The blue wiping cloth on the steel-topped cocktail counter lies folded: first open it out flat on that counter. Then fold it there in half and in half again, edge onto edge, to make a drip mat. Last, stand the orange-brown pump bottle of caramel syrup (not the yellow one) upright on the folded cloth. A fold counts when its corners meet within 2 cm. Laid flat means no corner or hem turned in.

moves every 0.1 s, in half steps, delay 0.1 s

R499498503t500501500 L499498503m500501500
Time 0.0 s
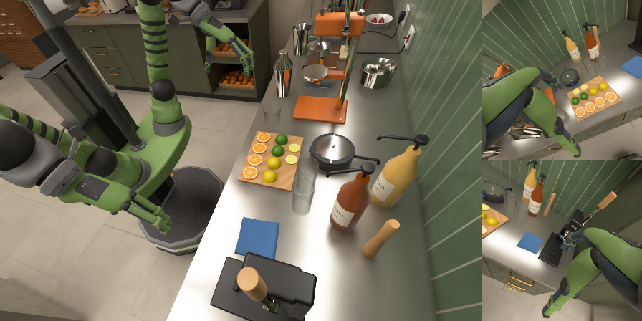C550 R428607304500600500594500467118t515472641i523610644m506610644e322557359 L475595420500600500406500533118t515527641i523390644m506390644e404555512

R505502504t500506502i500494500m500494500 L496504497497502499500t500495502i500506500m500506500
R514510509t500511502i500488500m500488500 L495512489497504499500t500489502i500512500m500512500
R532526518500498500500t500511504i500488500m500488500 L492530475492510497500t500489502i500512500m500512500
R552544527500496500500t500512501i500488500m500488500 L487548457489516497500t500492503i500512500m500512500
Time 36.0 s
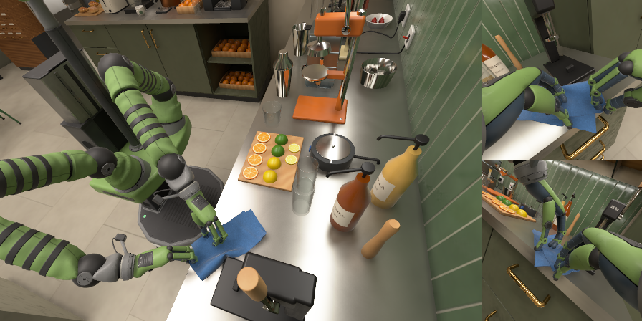C550 R435675301547587512587452509003t516533646i523550644m506552643e319580320 L450672316499595469419517555036t515486647i523434644m506434644e386584424

Rt499505499i500495500m500495500
R500490500499500503500t500505499i500494499m500495500
R500486496t500501500i499493499m500494500 Lt499501500
R503474489i499498499m500494499
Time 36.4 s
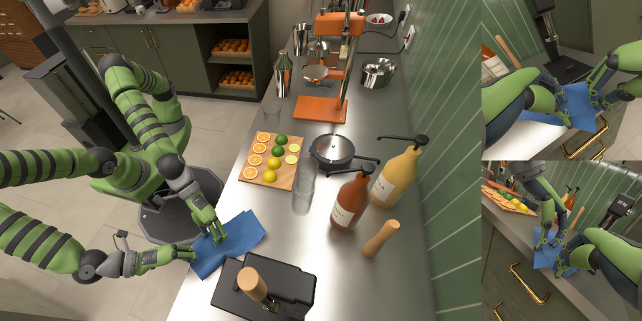C550 R435674301541590511590458510000t515536645i524547645m507548645e322577323 L450672317499595469419517556036t515485646i523434644m506434644e386584424

R506464481t500505500i498495498m499498498 L499500503
R510456472504498503500t501512499i498493496m499497497 L499494503
R515454463506494504500t501518498i497490495m499495496 L497488504t500500499
R518456457511490508500t502518498i497490495 L496478502499500498500
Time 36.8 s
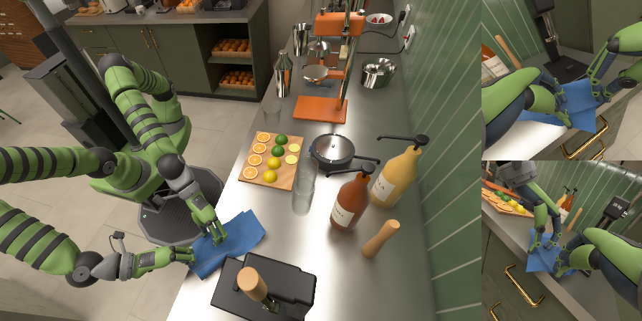C550 R436668297540591513590458510000t514535646i524546644m506546644e326574325 L450672317499595469419517556037t514486646i523434644m506434644e386584424

R517464455511486508500 L495472503498500496500t500499500
R511476469508490507500 L495476503e480498501
R503488485 Lt500501500e478504496
hold
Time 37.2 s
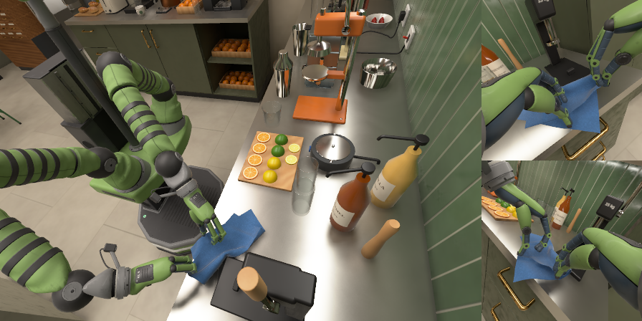C550 R439663291536591520591461513000t514536646i523545644m506547644e329577322 L449669317500595468419519555035t515484646i523434644m506434644e383583425

R499496503500500500500 Le477514487
R499498503
Le471518483
hold
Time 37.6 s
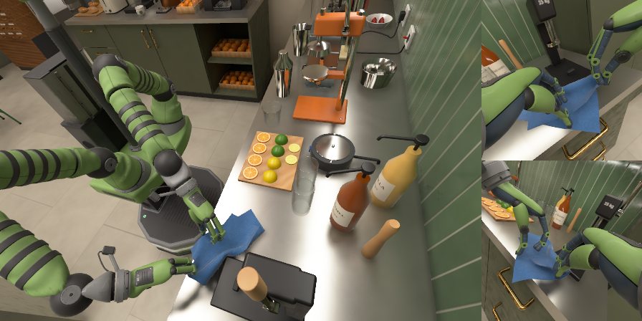C550 R439663290535591521591462513000t514536646i523545644m506547644e330577322 L449668317500595469419519555035t515484646i523434644m506434644e380585424

Le468520482
hold
Le466526482
Le468526481
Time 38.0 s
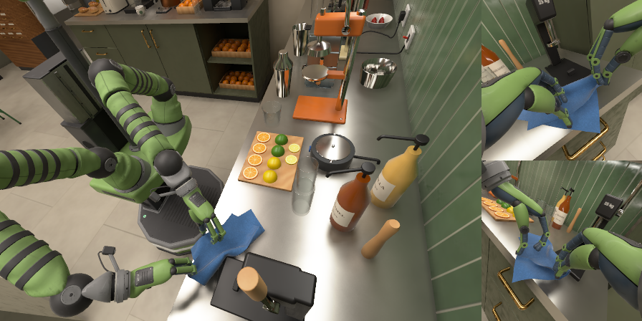C550 R439663290535591521591462513000t514536646i523545644m506547644e329577322 L449668317500595469419519555035t515484646i523434644m506434644e376587422

R499496503 L496500502t500501500i500499500m500499500e462530479
R501494497501498502500 L485496501498502492500e456518489
R503490492504496503500 L470498502495502482500e449508501
R503492492 L454500501491504469500e440498511
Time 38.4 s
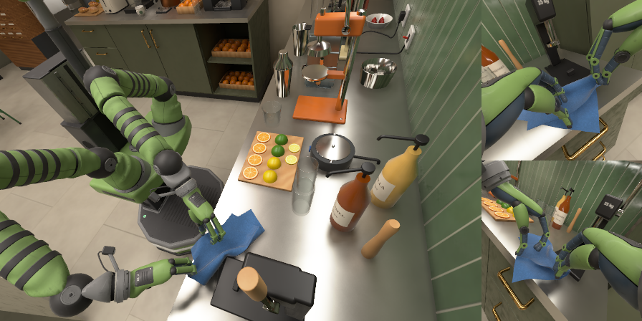C550 R439662290535591521591462514000t514536646i523545644m506547644e330577321 L449668317502595468420521556037t515485646i523433644m506433644e369590420

L443506502489506461500
L437510503488506459500
L437510505488506459500
L448510504492506466500
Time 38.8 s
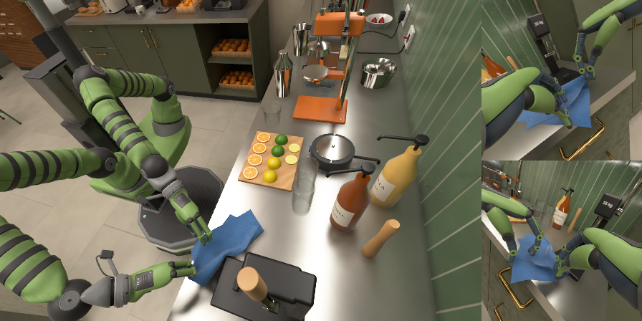C550 R439662289534591523592462514000t514536646i523545644m506547644e330578320 L441669316519591463427538556037t515485646i523433644m506433644e361589422

L462508504494504476500
L479502502495502487500
hold
R499496503 L496498502
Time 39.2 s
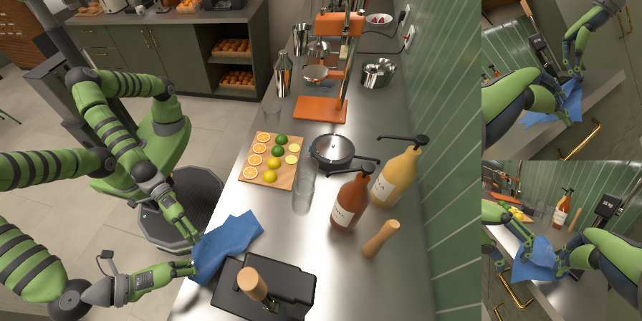C550 R439662289534591523592462514000t514536646i523545644m506547644e330578320 L435670316533584458436553556037t515485646i523433644m506433644e353591424

hold
hold
hold
Le509496500
Le524486503
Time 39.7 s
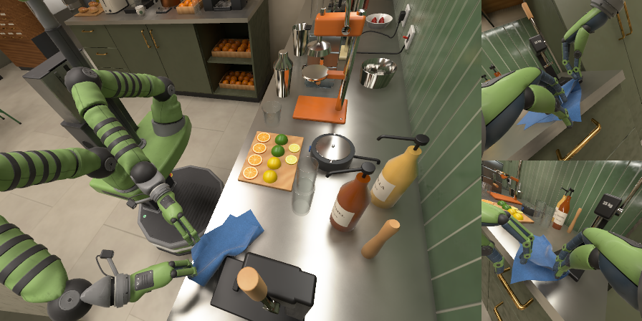C550 R439662289534591523592462514000t514536646i523545644m506547644e330578320 L435670316533584457436553556037t515485646i523433644m506433644e353591424

Le539476507
L499498503e550472510
Le559470510
Le565470512
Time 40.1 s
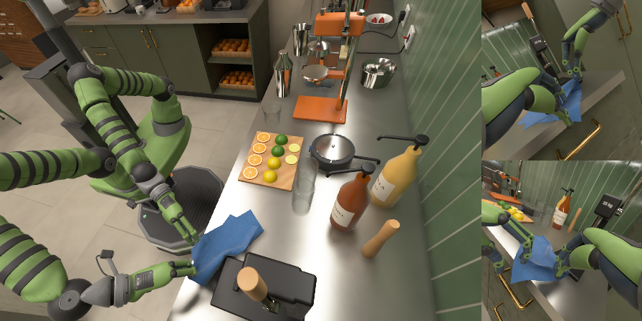C550 R439662289534591523592462514000t514536646i523545644m506547644e330578320 L435670316533584457436553556037t515485646i523433644m506433644e361586425

Le569472512
Le572476513
Le574478513
Lt500501500i500499500m500499500e576482513
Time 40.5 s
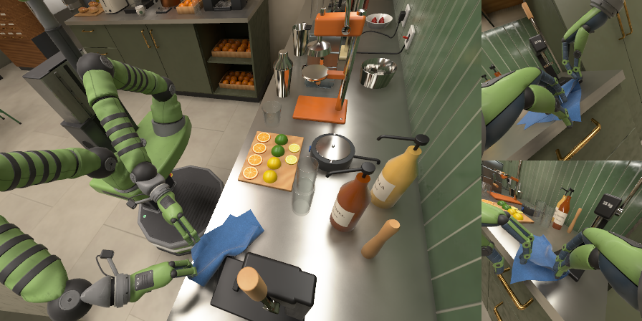C550 R439662289534591523592462514000t514536646i523545644m506547644e330578320 L435671316533584457436553556037t515485646i523433644m506433644e373581428

L501498502503500501500t500507500i500493500m500493500e560488507
L500500500506500504500t500508499i500492500m500492500
L501504497511500508500i500494500m500494500
L500506496514498511500
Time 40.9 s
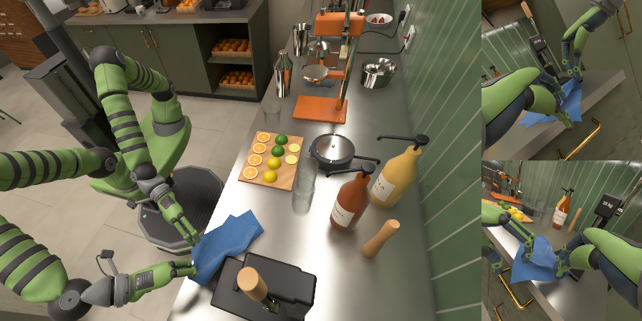C550 R439662289534591523592462514000t514536646i523545644m506547644e330578320 L435671316533585459436552556048t515490646i523428644m506428644e380579429

L503508496518498513500
L502510495518498513500
L502510495516498514500
L500512496513498511500
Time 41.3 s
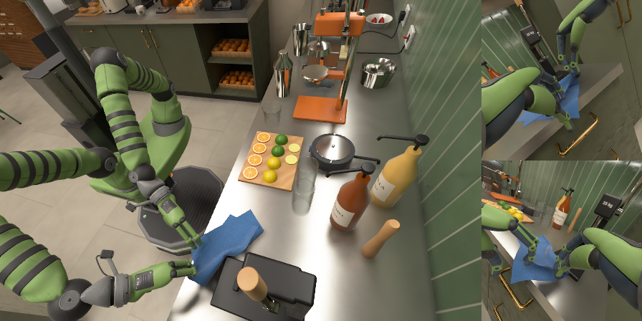C550 R439662289534591523592462514000t514536646i523545644m506547644e330578320 L435672316527591468432542560052t515492646i523425644m506425644e381580428

L500512500508498507500
L498516501
L499514503
L499512503
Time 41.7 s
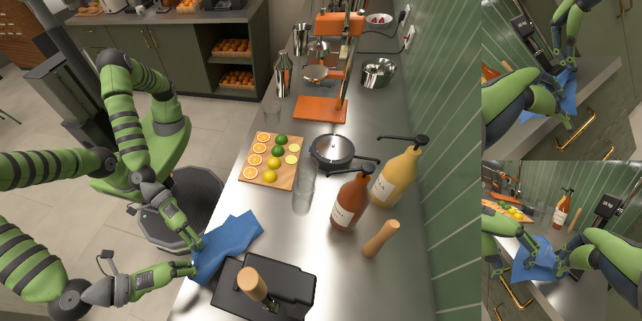C550 R439662289534591523592462514000t514536646i523545644m506547644e330578320 L435676315522594474429534562052t515492646i523425644m506425644e385582426

R503498505 L505506506
R508496512 L510504511
R515496517 L518502518
R517494520 L524502521
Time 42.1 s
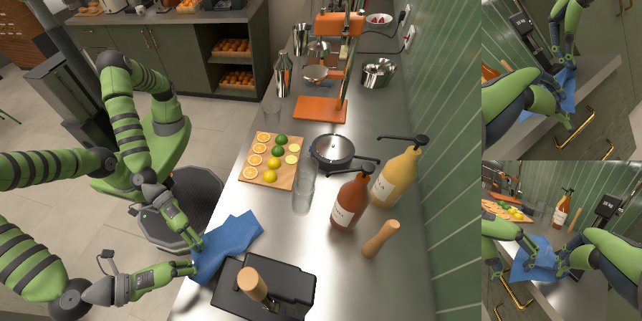C550 R440662290534591523592462514000t514536646i523545644m506547644e331578320 L435677315523594473429535562052t515492646i523425644m506425644e385582426

R520494521 L528502524
R520494521 L528502524m500501500
R521494523 L528502524
R521494523 L528500524e505496506
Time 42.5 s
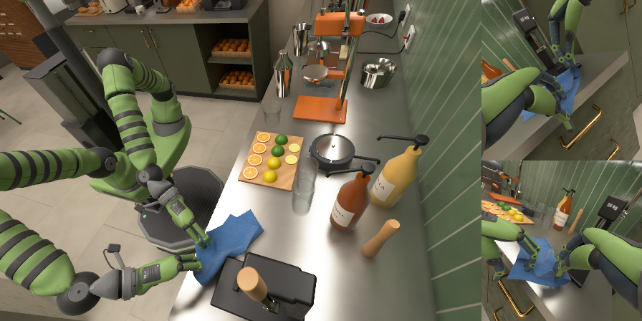C550 R444661293534591523592463514000t514536646i523545644m506547644e332577320 L440677319523594473429535562052t515492646i523425644m506425643e387581427

R520494521 L527500522
R516494519 L522500520
R512496514 L514498515
R505496511 L510492511t500499500i500501500
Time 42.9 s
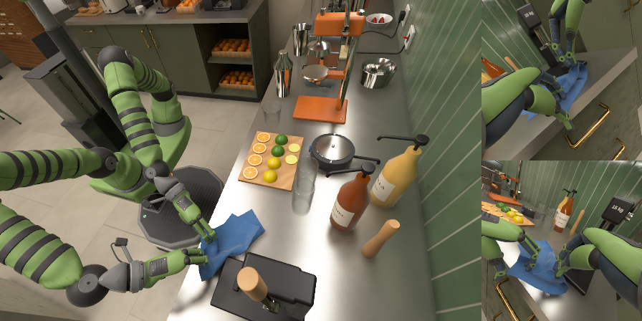C550 R447661296534591523592463514000t514536646i523545644m506547644e333577321 L445677322523594473429535562051t515492646i523425644m506425643e388580429

L503486505t500495500i500505500m500505500
L497478504499500498500
L488476506498500496500i500505500m500505500
L480480508495500494500t500496501m500501500
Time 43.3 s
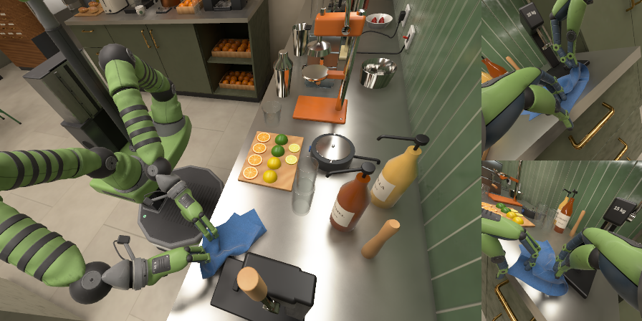C550 R448660297534591523592463514000t514536646i523545644m506547644e334577321 L445675323523594473429535562042t515486646i523430644m506430643e388579430

L473484509494500492500t500491501i499506499m500503500
L471486510491500491500t500501500i500501500m500501500e462494504
L473488509491500491500i500499500
L478490509494500492500
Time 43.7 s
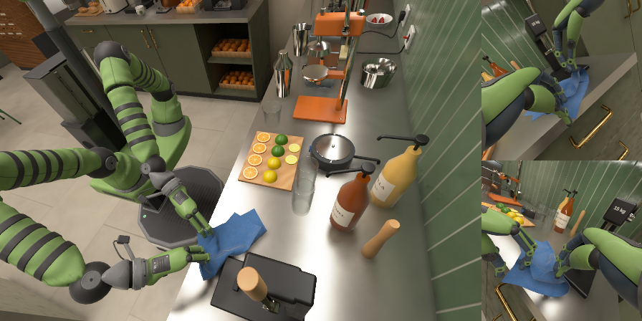C550 R448660297534591523592462514000t514536646i523545644m506547644e334577321 L441672323527591470431540560035t515483647i523434643m506432643e382577431

L487492505
L493496504498500496500
hold
hold
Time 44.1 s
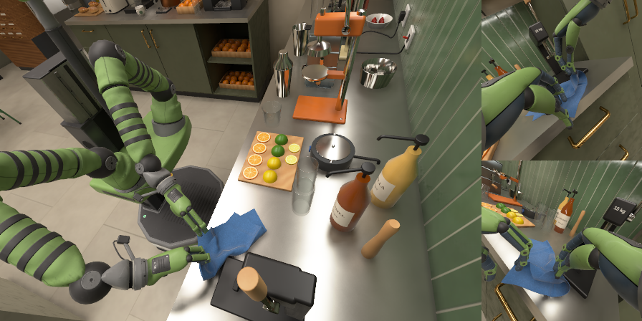C550 R448660297534591523592462514000t514536646i523545644m506547644e334577321 L439671324530590467432544559039t515486647i523432644m506432643e380577432

hold
L496504502495498496500t500499500
L492512502490496489500t500497500i500501500
L487522502486492482500t500494501i500504500m500502500
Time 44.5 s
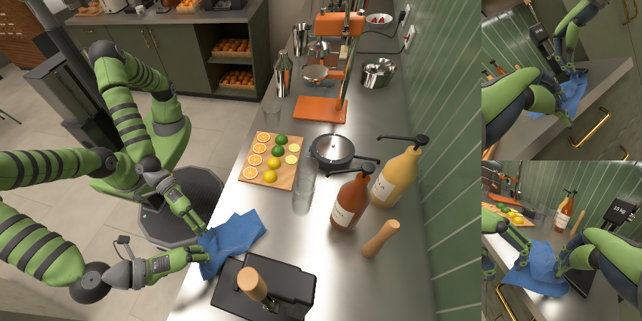C550 R448660297534591523592462514000t514536646i523545644m506547644e334577321 L439671324531589466433546558039t515486647i523432644m506432643e380577431

L485526501483490480500t500499500i500501500m500501500
L485526501485492479500t500502499
L487522500486494482500t500503499
L491518500492496488500
